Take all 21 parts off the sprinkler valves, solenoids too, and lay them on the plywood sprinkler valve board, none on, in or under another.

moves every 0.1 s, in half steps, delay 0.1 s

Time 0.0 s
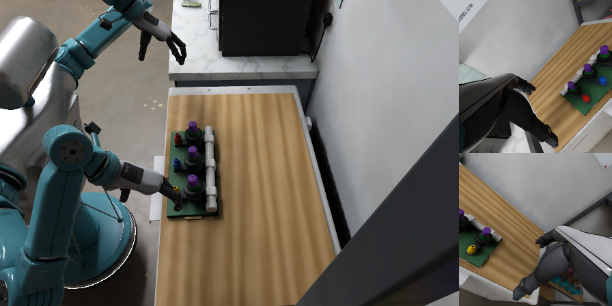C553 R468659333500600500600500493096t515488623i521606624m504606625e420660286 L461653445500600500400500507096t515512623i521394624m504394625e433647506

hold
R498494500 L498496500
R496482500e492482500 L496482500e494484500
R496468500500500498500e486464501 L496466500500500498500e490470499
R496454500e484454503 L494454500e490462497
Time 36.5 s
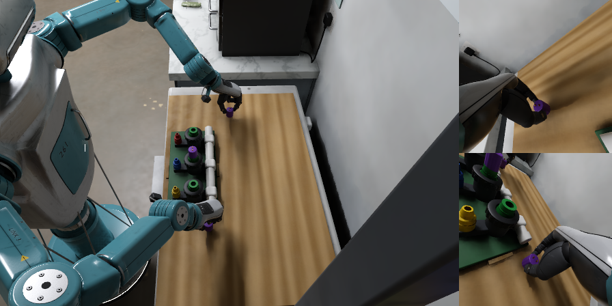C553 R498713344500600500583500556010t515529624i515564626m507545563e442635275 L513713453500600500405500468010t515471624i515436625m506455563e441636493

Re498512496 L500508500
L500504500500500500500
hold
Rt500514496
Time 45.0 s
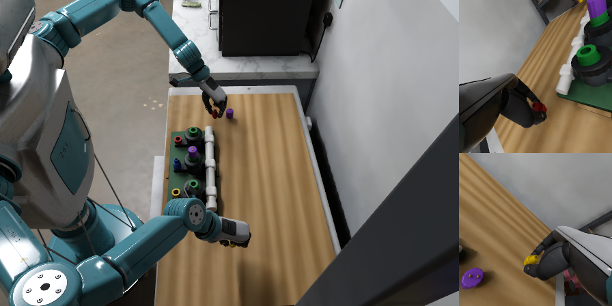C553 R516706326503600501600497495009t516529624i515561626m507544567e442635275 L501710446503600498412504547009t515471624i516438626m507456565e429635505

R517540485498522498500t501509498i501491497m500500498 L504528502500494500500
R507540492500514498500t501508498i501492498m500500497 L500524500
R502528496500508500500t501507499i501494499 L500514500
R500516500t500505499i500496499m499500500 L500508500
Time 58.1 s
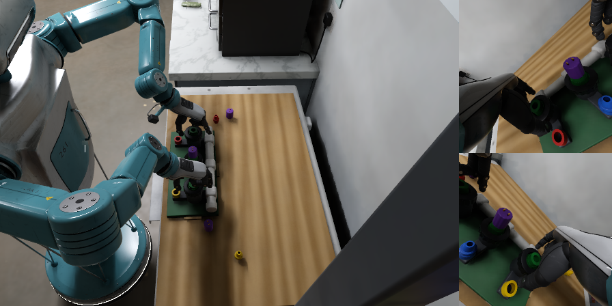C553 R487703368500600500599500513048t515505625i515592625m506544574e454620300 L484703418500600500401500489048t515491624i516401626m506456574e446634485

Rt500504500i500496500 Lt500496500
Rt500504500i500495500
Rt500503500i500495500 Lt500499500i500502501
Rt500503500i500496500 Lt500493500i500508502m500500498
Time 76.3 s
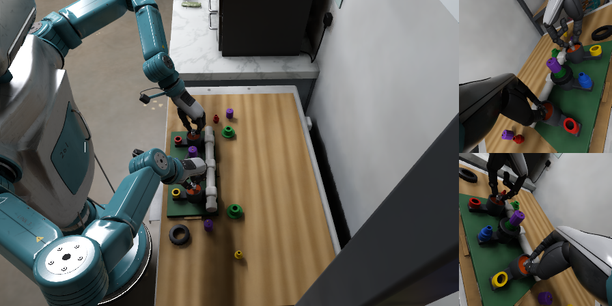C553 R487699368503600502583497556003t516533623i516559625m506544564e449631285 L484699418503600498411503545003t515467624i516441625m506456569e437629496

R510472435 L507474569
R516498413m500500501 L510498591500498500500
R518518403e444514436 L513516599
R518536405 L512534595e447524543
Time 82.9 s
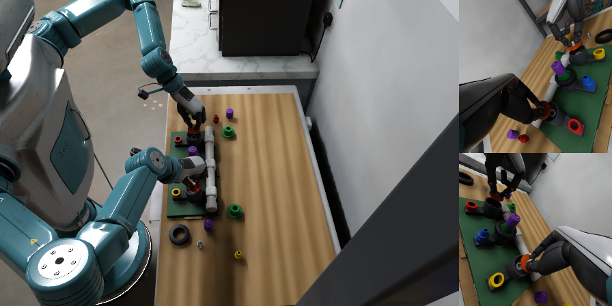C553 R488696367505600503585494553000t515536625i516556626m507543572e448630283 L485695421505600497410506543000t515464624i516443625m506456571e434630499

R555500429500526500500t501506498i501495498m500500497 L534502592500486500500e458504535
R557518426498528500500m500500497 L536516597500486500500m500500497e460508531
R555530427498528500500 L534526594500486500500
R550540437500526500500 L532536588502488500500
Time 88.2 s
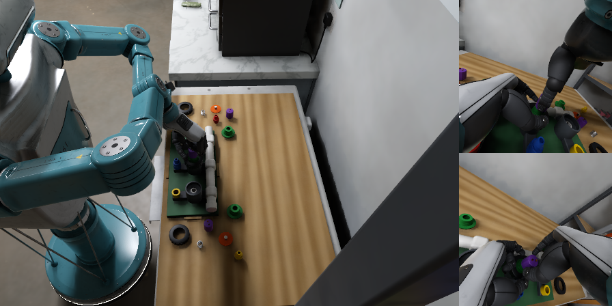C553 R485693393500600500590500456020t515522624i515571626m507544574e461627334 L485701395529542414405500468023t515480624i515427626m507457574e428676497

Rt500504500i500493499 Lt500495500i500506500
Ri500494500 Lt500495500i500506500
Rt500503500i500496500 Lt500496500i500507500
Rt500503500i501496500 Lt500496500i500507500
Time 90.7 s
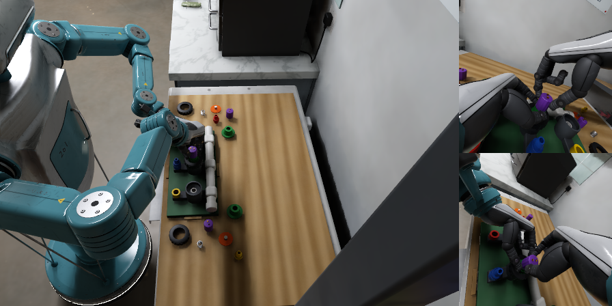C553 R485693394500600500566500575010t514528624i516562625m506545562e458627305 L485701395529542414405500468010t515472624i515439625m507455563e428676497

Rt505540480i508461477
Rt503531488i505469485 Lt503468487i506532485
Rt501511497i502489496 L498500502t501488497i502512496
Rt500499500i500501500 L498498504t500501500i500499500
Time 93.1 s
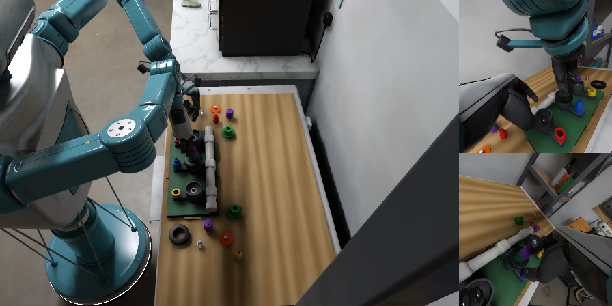C553 R480693397500600500530500405020t515522624i515572625m506544574e459634351 L478690424498585447408519533023t515479624i515427625m506456574e417630512

R514500501 L498492528526524494500e499436478
R522500499 L500494526524520494500e492476495
R526500504i501496500 L496496526524522494500e487516513
R527500510i502494500 L496496528524524494500e485534521
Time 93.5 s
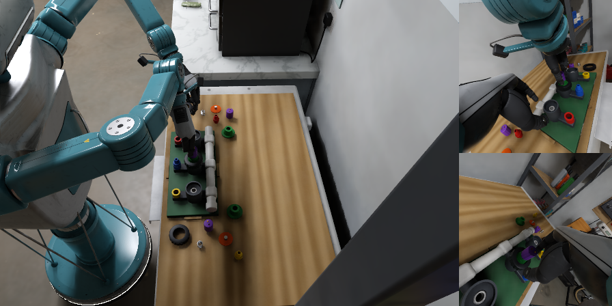C553 R482693397499600500530500404023t515522624i514577626m506544574e458635353 L478689431496593464416516551023t515479624i515427625m506456574e416618509

R525502514i502491500 L498494530526526494500e489534517
R523502520i502489499 L498494532529528492500e493532514
R522502495i502488499 L498494532527526492500e495526510
R525500450i502488498 L496496532526524494500e498510504
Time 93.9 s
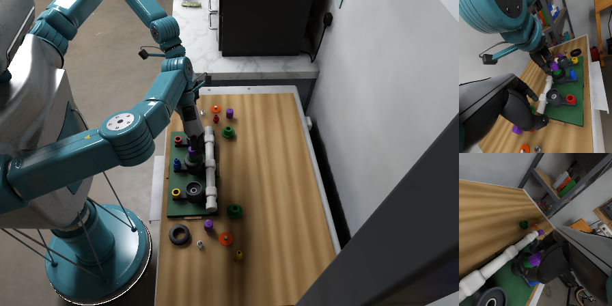C553 R487693399500600500530500405021t515522624i515574626m506544574e457635356 L478688438497599484428509569023t515479624i515427625m506456574e414625513

R523500431i500495499 L496498524522520495500
R509500458i499503500 L499496514516516495500
R491500489i499505501 L499498512510510497500
R478500501t498503500
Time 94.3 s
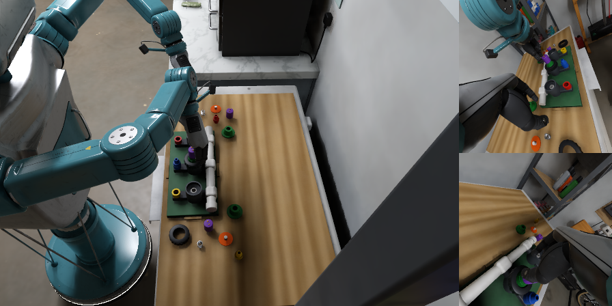C553 R490693389500600500530500405021t518520624i516568625m506544574e460634346 L477687443500600499439501579023t515479624i515427625m506456574e413626513

R474500498t496503500
R472500492t493503500i500501500
R471500488t489504500
R471502482
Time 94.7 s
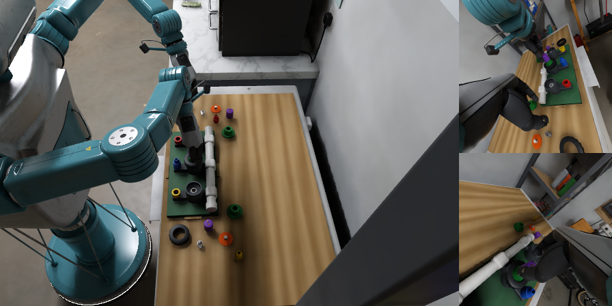C553 R486693389501600501530501405026t525516625i516571626m506544574e460633345 L477687444500600500439500579023t515479624i515427625m506456574e413626513

R474502502t486511499
R475502548t492513498
R477502569t500504499
R491500544t504499500
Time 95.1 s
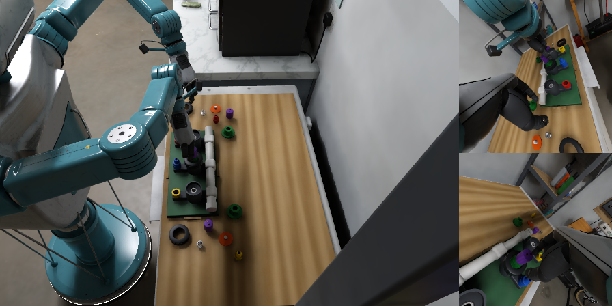C553 R480693394500600500530500405017t510525624i516571625m506544574e460634347 L477687444500600500439500579023t515479624i515427625m506456574e413626513

R507500511t505497501
R520500497
R528500502t502498500i501496499
R532500508i502495500
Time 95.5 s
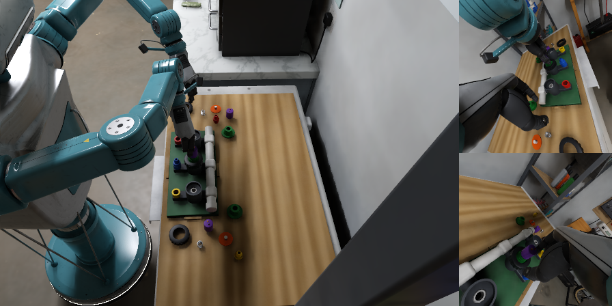C553 R482693397499600500530500405022t514523625i514576626m506544574e458634353 L477687444500600500439500579023t515479624i515427625m506456574e413626513

R527500514i502491499
R521500519i502488499
R520500495i502488498
R525502450i501487498
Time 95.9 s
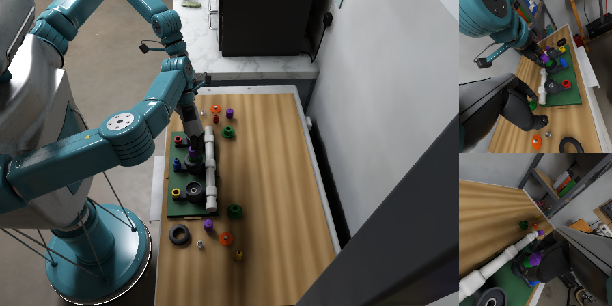C553 R487693399500600500530500405022t515522624i515575626m506544574e457635356 L477687444500600500439500579023t515479624i515427625m506456574e413626513

R522500433
R509500458i499502501
R493500489i499505501
R480500501t498504500i500505501
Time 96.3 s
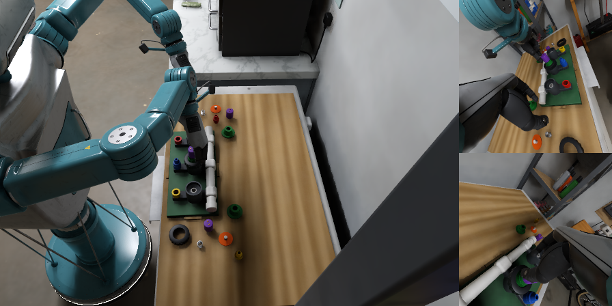C553 R490693389500600500530500405021t518519625i516567625m506544574e460633346 L477687444500600500439500579023t515479624i515427625m506456574e413626513

R474500498t496504499i500503500
R470500492t493503499
R471500488t489503499
R471502482t488505499
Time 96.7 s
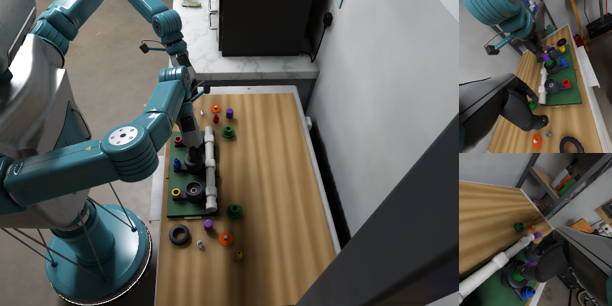C553 R486693389501600501530501405025t525517625i516571625m506544574e460633345 L477687444500600500439500579023t515479624i515427625m506456574e413626513

R477502490t487510499
R483502517t490514498
R488500533t495510499
R493500522t502501500
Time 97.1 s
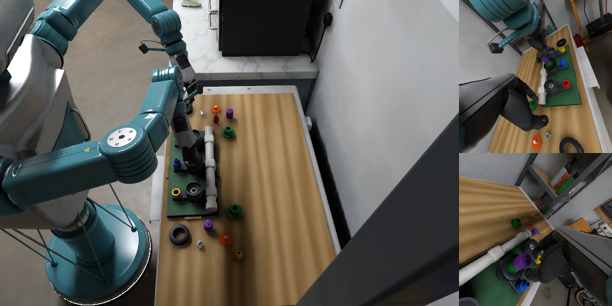C553 R482693390500600500530500405017t510525623i516571625m506544574e460633345 L477687444500600500439500579023t515479624i515427625m506456574e413626513

Rt505497501
Rt505495501
hold
R495500514
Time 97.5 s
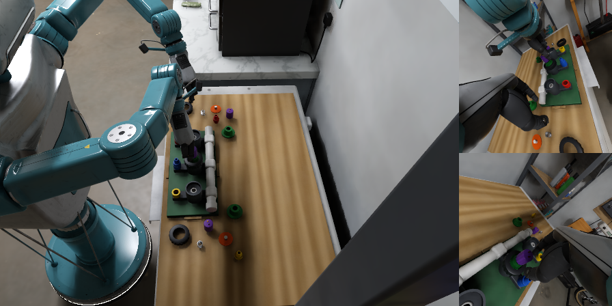C553 R481693392500600500530500405019t514523624i516571625m506544574e460633347 L477687444500600500439500579023t515479624i515427625m506456574e413626513

R488498531
R490498533t501500500
R501498520
R514500507
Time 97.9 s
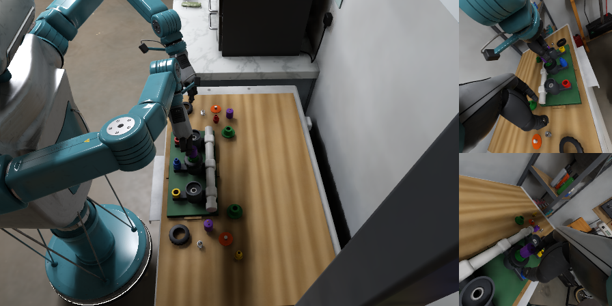C553 R480693397500600500530500405021t515522624i515574625m506544574e458634352 L477687444500600500439500579023t515479624i515427625m506456574e413626513

R526500502
R529500492i501496500
R527500480i502493500
R518500477i502492500
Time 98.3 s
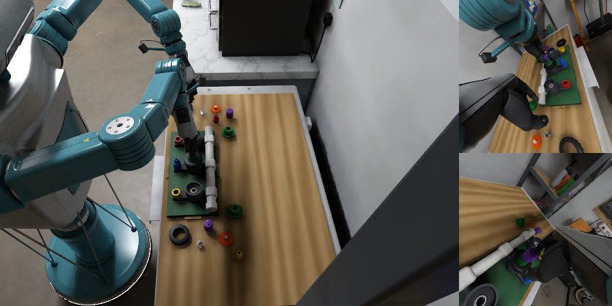C553 R484693396500600500530500405022t515522624i514575626m506544574e458634352 L477687444500600500439500579023t515479624i515427625m506456574e413626513

R507498486
R500498496i499500500
Ri499502500
hold
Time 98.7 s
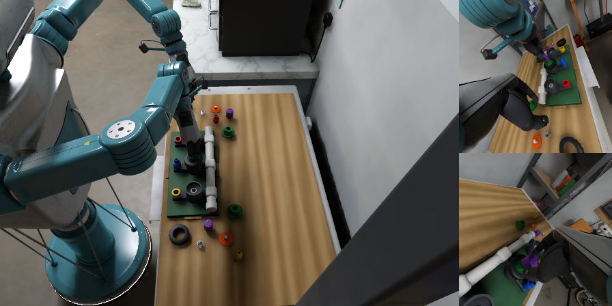C553 R485693393500600500530500405019t515522624i515570626m506544574e459633349 L477687444500600500439500579023t515479624i515427625m506456574e413626513

hold
Rt500503500i500496500
Rt500505500i500494500
Rt500505500i500494500
Rt500504500i500494500
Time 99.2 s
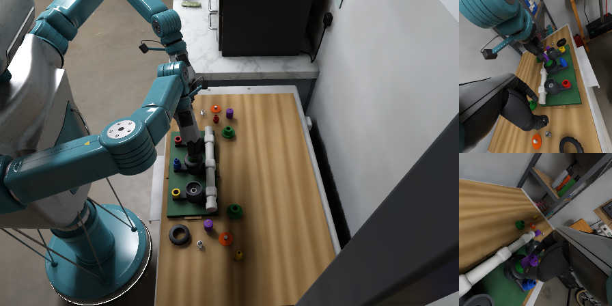C553 R485693393500600500530500405014t515526624i515567626m506544574e459633349 L477687444500600500439500579023t515479624i515427625m506456574e413626513

Rt500504500i501494500
Rt500503499i501495499
R500500500t501510497i502489496m500500498
Rt501517495i502483494m500500497
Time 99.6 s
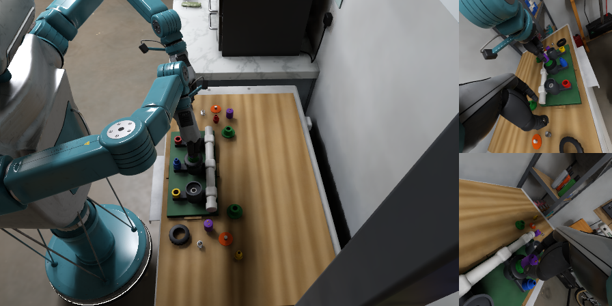C553 R485693393500600500530500405012t515527625i516564626m506544574e459633349 L477687444500600500439500579023t515479624i515427625m506456574e413626513

Rt501519495i502483494m500500497
R500504500500490500500i502482494m500500497
R500506500500476500500t502519494m500500497
R500506500500446500500i503482494m500500497e510504465
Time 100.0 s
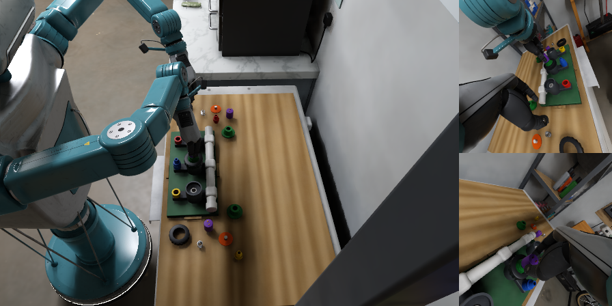C553 R485693393500600500535500406010t515528624i515563625m506544570e459633349 L477687444500600500439500579023t515479624i515427625m506456574e413626513

R502506500500418500500m500500497
R502506500500404500500
R500506500500402502500t501517495m500500497
R500506500500402502500
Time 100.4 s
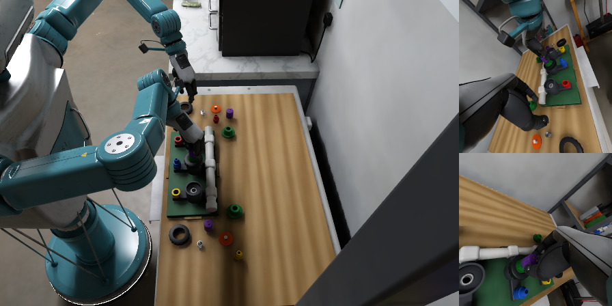C553 R485693393501600500581499442010t516529624i515563625m506544567e461631339 L477687444500600500439500579023t515479624i515427625m506456574e413626513

R500506502500400502500m500500497
R500506502500400502500
R500506502500400502500
R498508502500400500500m500501499
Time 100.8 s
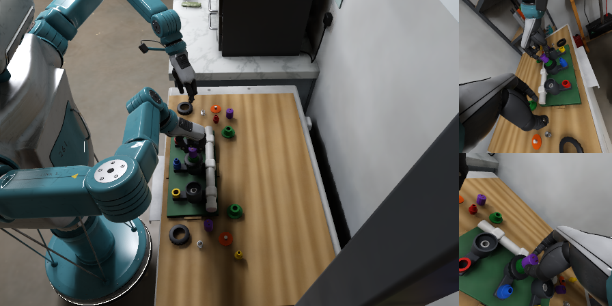C553 R485693393500600500599500511010t515529624i515563625m506544564e461628321 L477687444500600500439500579023t515479624i515427625m506456574e413626513

R498508500500400500500
R498508500500402502500
R498506500500408502500
R498498500502440502500e493494482
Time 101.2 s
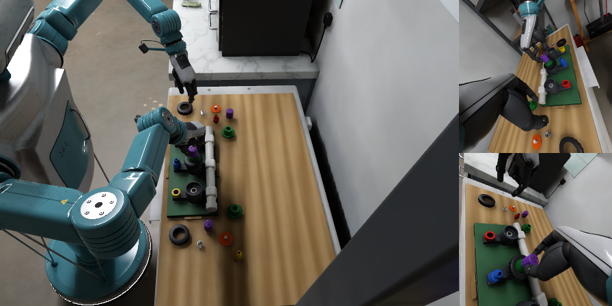C553 R485693394501600499568500573010t515529624i515563625m506545563e459629306 L477687444500600500439500579023t515479624i515427625m506456574e413626513

R500490500
R500490500
R500494500500500500500
hold
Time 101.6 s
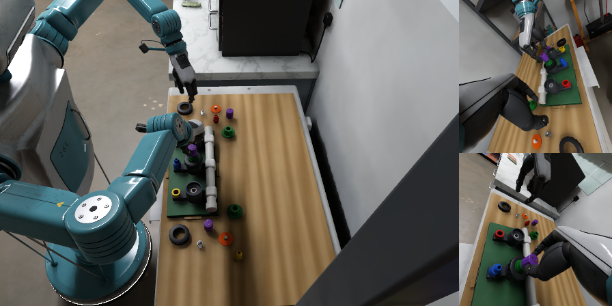C553 R485691394500600500554500584010t515529624i515563625m506545563e458628303 L477687444500600500439500579023t515479624i515427625m506456574e413626513

hold
R500490500 L499500492t500499500i500501500
R500480498t503516495i503483494 L499498482
R507470488500506500500t502515496i502484495 L498498466t500495499i500505499m500500499
R518466477500512500500t502514496i503485495 L497498452t500497500i500503500m500500501
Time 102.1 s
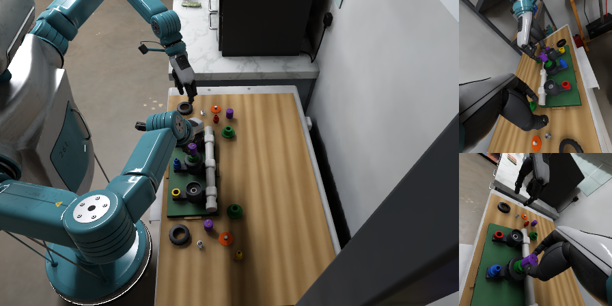C553 R485689394500600500554500584010t515529624i515563625m506545563e457627303 L477687442500600500439500579022t515479624i515427625m506456574e414625513

R533474458500518500500 L494498435t500497500i500503500m500501500
R546486437500524500500i502486495 L493498423498500498500t500501501i500499501m500500501e545468461
R555498423500530500500t501513497i501486496 L494500409t500499500i500502500e553464449
R562504418500534500500 L493504401t500493499i500507499m500500498e562470438
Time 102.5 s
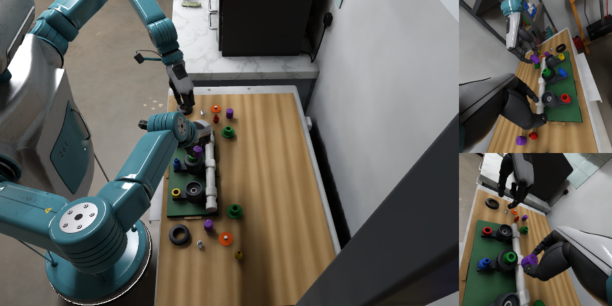C553 R491684385500600500564500577011t516528624i516563625m506545563e454625297 L476686429500600500439501579017t515476624i516430625m506457574e422621506

R564512414500534500500 L493510399498500498500t500500501i500501500m500499500e563476432
R564516414500534500500 L492514401t500502500m500500501e561484430
R562522416500534500500 L492522405t500504501e561500428
R560524418498532500500 L494530415496500500500e554514435
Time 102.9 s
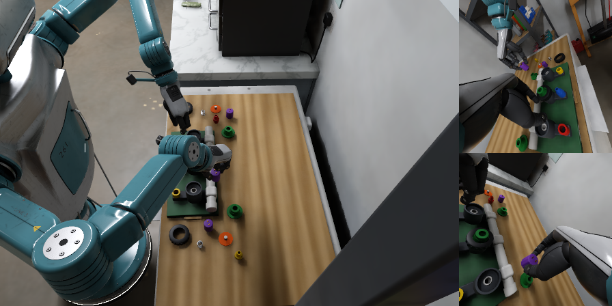C553 R505686366500600500581500558011t516528624i515563626m506545563e450627288 L474688408502600499439502579016t515475624i516432625m506456574e435615492

R559532420498532500500 L494542437
R559534422500534498500 L497550458
R555540425500532498500 L499552478
R551544431500530500500 L501550492
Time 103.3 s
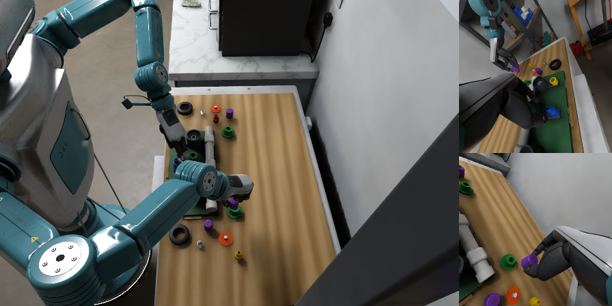C553 R517693349500600500593500537011t516528624i515563626m506545563e448631284 L472697393501600498439503579018t515476625i516431625m506457575e445620480

R544546443498528500500 L500544500
R535548454498524498500 L500534502
R524550468500520498500 L500524502
R516548477500518498500 L500516502
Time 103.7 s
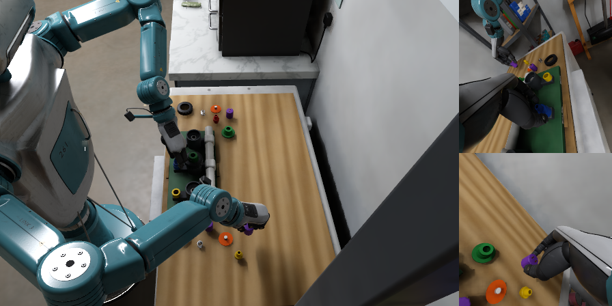C553 R526703335500600500599500517011t516528624i515563626m506545563e449636284 L472706392502600497439503579018t515476625i516431625m506457575e448628479

R509542487500514500500
R504534494500508500500
R500526500 L500500500
R500516502
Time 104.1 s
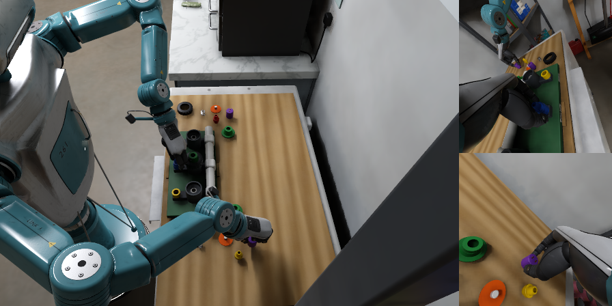C553 R529712332500600500600500507011t516528624i515563626m506545563e451641285 L472708393502600497439503579018t515476625i516431625m506457575e448630479

R500508502
hold
hold
Lt500493500i500505500
hold
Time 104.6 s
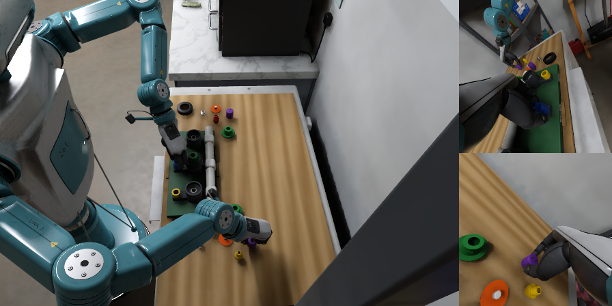C553 R529714332500600500600500507011t516528624i515563626m506545563e451642286 L472708393502600497439503579018t515476625i516431625m506457575e448630479

Lt500493500i500505500
Lt500494500i500505500
Lt500499500i500505500
Lt500493498i500506498m500500499
Lt501486495i501512495m500500497
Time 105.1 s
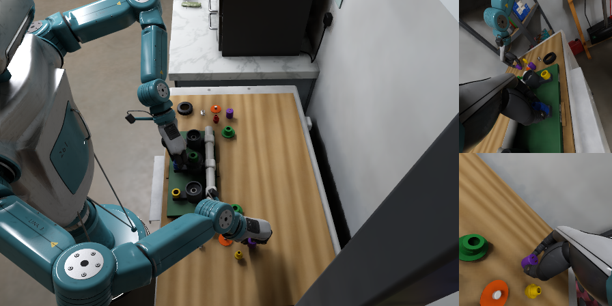C553 R529714332500600500600500507011t516528624i515563626m506545563e451642286 L472708393502600497439503579009t515470625i515436626m506457575e448630479

Lt502480493i503517493
Lm500500497
L500496500m500500497
L500492500i502517494m500500497
L500490498m500500497
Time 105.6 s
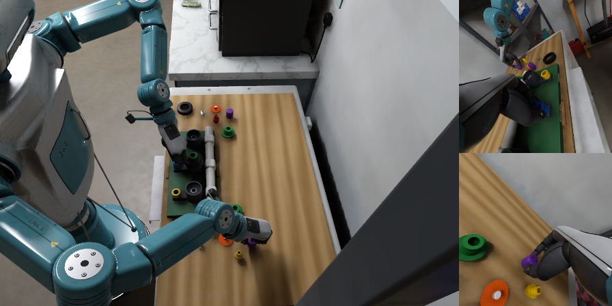C553 R529714332500600500600500507011t516528624i515563626m506545563e451642286 L472708393502600498439503579006t515468624i516437625m506456570e448630479

L502488498
L500488500m500500497
L500494500
Lm500500497
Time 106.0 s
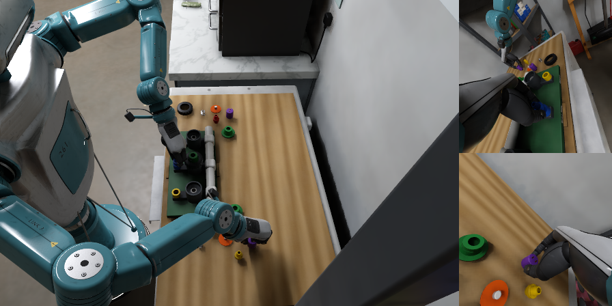C553 R529714332500600500600500507011t516528624i515563626m506545563e451642286 L472706393502600497439503579006t515468624i515437625m506456567e448629479

hold
Lm500499497
hold
Rt500507498i501493498 L502496500t502485495i503515495e500494496
R500502500t499500500i500499500e502494502 L502488500t501487496i502513496e496484498
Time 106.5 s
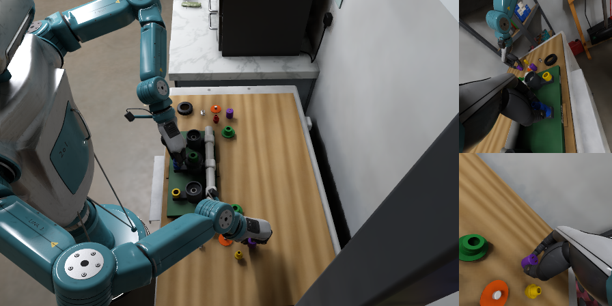C553 R529714332500600500600500507011t516528624i515563626m506545563e451642286 L472706393502600497439503579007t515468624i515437625m507455563e448629479

Rt500499500i500501500 L502474502500498500500t501488497i502512497e492474503
Rt500499500i500502500 L503460508500494498500t501489497i502511497e487466507
R498498498t501498500i500502500 L513458523500490500500i502511497
R498488498t501498500i500503500 L527462546500486500500t501490497i501510497
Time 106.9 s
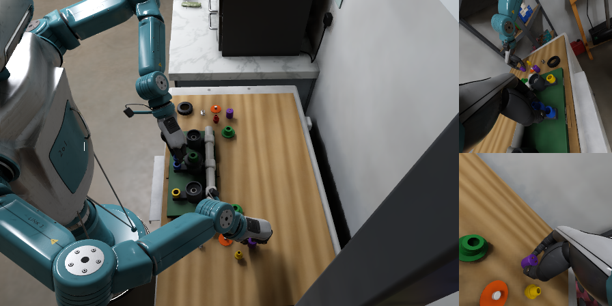C553 R529713332500600500600500507014t515526625i515565626m506545563e451640286 L473700393503600497438504578007t515468624i516437625m507455563e446623480

R500468500t500493500i500509500m500498503 L542468569500482500500
R500454502500502500500t500488500i500513500m500498505 L545478583500480500500
R493444512500510500500t499484500i500516500m500500506 L550486590500478500500
R478440529500524500500t500484500i500515500m500500506 L554496592500476500500t501491497i502509497e465502544
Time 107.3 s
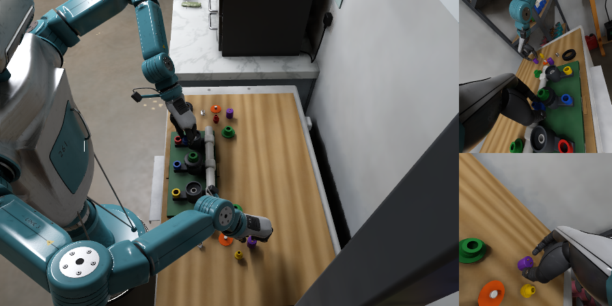C553 R529708332500600500600500506024t515519625i515574626m506543566e450638285 L481694406503600497428504570007t515468624i515437625m507455563e440619489

R465446548498532500500t500490500m500500506 L554500592500476500500
R456456563498536500500 L552504592502478500500i501509498e473524538
R449466571500538500500 L552508592502478500500
R447476573500538500500m500500501 L552514592500476500500
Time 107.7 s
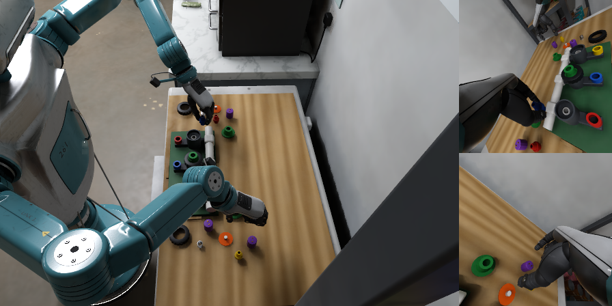C553 R522696341501600500599499485046t515504625i515588626m506543573e452632289 L492693426503600498418504556008t515468624i516437625m507455563e433622498

R445482573500538502500 L552518590500476500500
R445484575500536502500 L552522588500478498500
R445488575498536502500 L550526586500478498500e495536514
R445492577498538500500e518486587 L547532581502478500500
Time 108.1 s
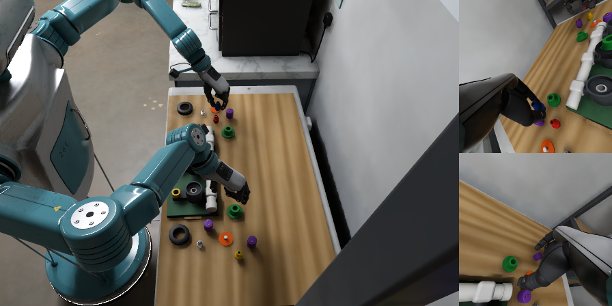C553 R511692357500600501591500458047t515504625i515589626m506543574e457628302 L504697445503600498409504542007t515468624i515436625m507455563e430627503

R445496577500538500500e514488593 L541538573502480500500
R445496575500536500500e510498593 L534538560500482498500
R445502573500536502500 L525544546500484498500
R447504575500538502500 L522544534500488498500
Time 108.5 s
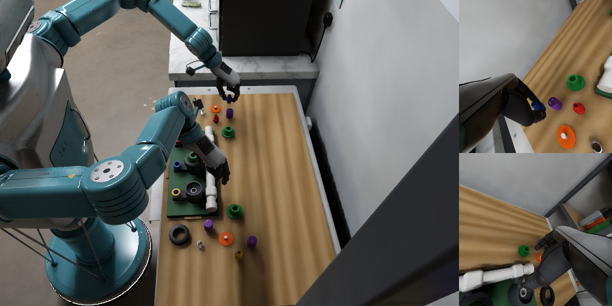C553 R499691374501600500576499435047t515504625i515589626m506543574e461626321 L513705461503600499404503528007t515468624i515436625m507455563e430633504

R447510573500536500500e494510596 L513542521500490500500t500492498i502510497
R451516567500532500500e492526584 L505538510
R463528550500526500500e496548562 L502530502502496500500
R480542527500518500500e500554536 L502520500
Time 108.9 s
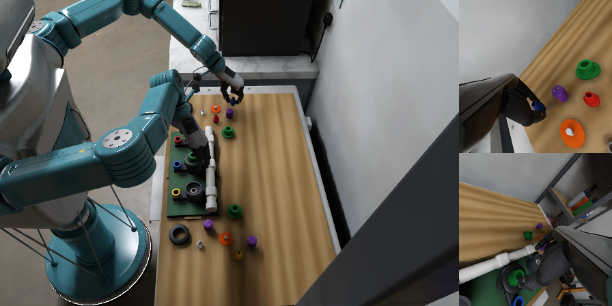C553 R488692389500600500556500417047t515504625i515589626m506543574e461630341 L516714466503600499402503521008t515468624i516437625m507455563e432638503

R493546512500510500500e501548518 L500510498500500498500
R498542504e502544504
R498532502e500534496 L500500500
R500522498
